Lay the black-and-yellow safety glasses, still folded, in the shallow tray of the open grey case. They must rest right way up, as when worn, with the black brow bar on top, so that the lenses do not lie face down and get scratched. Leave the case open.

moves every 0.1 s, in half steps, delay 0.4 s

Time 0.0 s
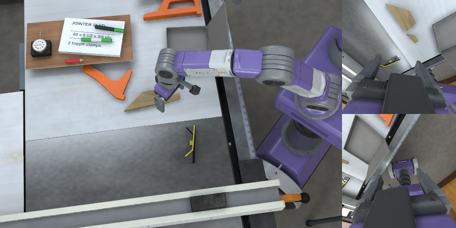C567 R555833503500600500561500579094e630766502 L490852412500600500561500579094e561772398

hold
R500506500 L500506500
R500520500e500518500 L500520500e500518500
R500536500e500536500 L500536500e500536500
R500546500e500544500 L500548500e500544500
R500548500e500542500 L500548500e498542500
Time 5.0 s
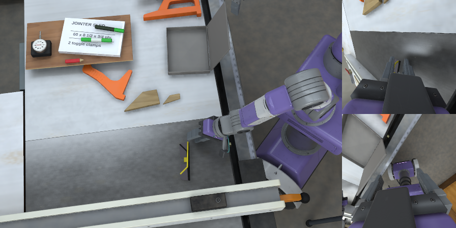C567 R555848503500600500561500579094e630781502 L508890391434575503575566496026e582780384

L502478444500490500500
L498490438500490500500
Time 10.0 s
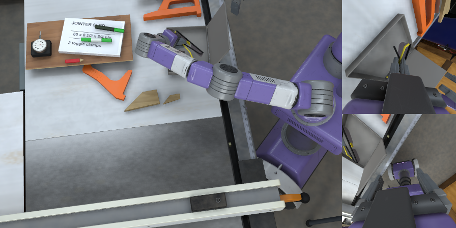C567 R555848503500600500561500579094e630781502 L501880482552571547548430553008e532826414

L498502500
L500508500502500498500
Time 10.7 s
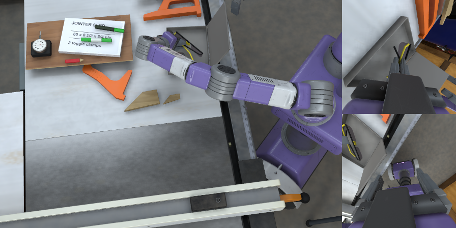C567 R555848503500600500561500579094e630781502 L501884484553569549546428552008e531829414

L500508500
L500510500504500496500
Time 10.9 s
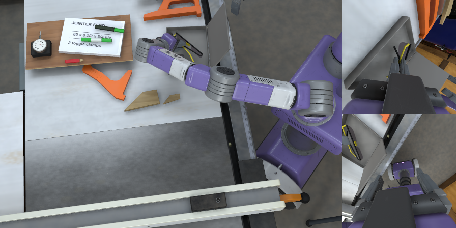C567 R555848503500600500561500579094e630781502 L501885483554568550545427551008e531830414

L500510502
L500510500504500498500
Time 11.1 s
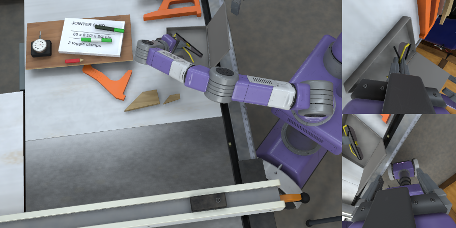C567 R555848503500600500561500579094e630781502 L501887483555567551545426550008e531832414

L500500500500500500500
L500500500498500500500
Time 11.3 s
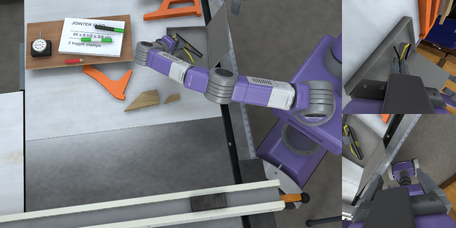C567 R555848503500600500561500579094e630781502 L501887483556565552544424549008e530833414

L500500500
hold
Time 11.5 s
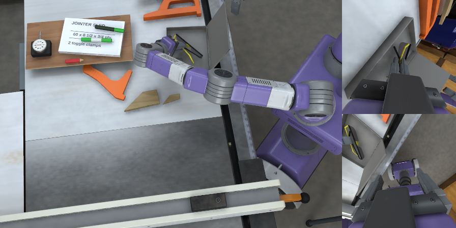C567 R555848503500600500561500579094e630781502 L501888484556564553543423548008e530834414

hold
hold
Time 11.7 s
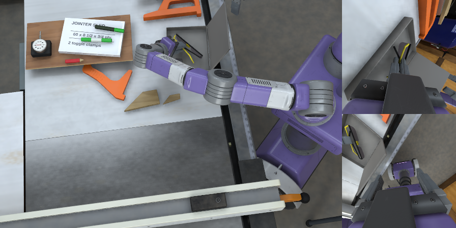C567 R556848503500600500561500579094e630781502 L501888484557563553542423547008e530835414

L500500500500500500509
hold
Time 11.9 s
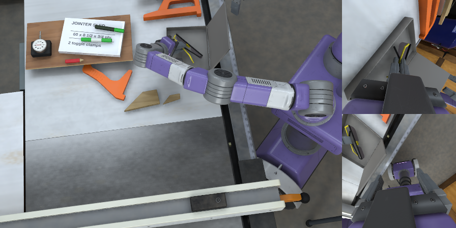C567 R555848503500600500561500579094e630781502 L501888484557563553542423547008e530835414

hold
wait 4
L492492493
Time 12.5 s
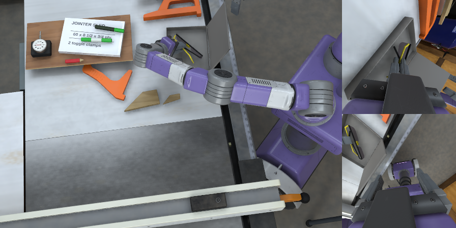C567 R555848503500600500561500579094e630781502 L501888484557563553542423547008e530835414

L483482485
L474466474
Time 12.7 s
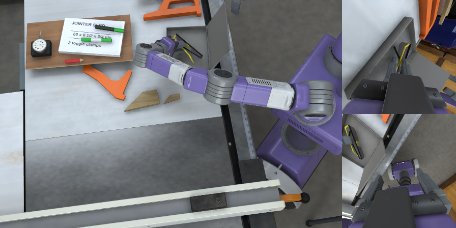C567 R555848503500600500561500579094e630781502 L501888484557563553542423547017e530835414

L464450466
L466440470
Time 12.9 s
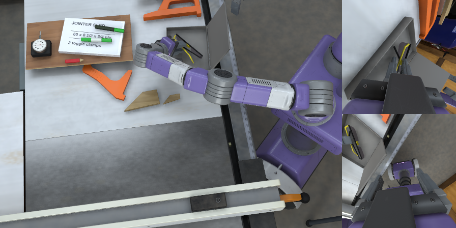C567 R555848503500600500561500579094e630781502 L501888483557563553542423547017e530835414

L473436478
L481442487e506538567
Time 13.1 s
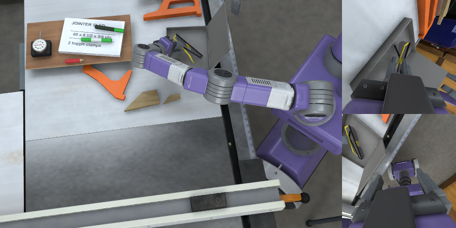C567 R555848503500600500561500579094e630781502 L499886481557563553542423547017e530835414

L493464492e504534556
L500488496500500498500
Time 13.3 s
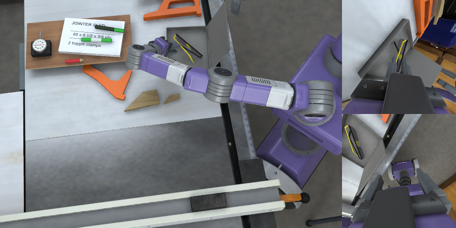C567 R555848503500600500561500579094e630781502 L494879477556563553542423547017e530836416

hold
hold
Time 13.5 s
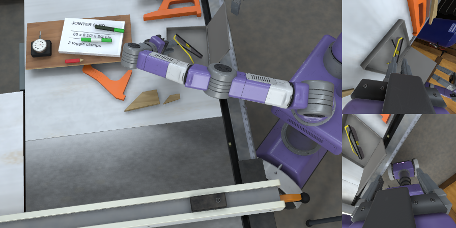C567 R555848503500600500561500579094e630781502 L492872475556564553543423547017e530837420

hold
hold
